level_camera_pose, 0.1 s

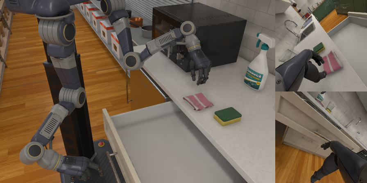R -203 780 574, 25 97 3, 96 -26 12, 96, tips 15 -13 123, 24 106 124, 7 106 125, -10 40 66, -22 39 59. L 273 548 921, 3 100 -6, -44 6 90, 25, tips 15 -27 124, 24 -67 126, 6 -67 125, -10 -40 66, -21 -39 60. Camera 783, 0 55 83, 100 0 0
R449695393525597503596474512096t500500500i500500500m500500500r500500500l500500500 L568637480503600494456506590025t500500500i500500500m500500500r500500500l500500500

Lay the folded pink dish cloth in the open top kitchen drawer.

Rt500501500i500501501 L568640480i500500499m500499500
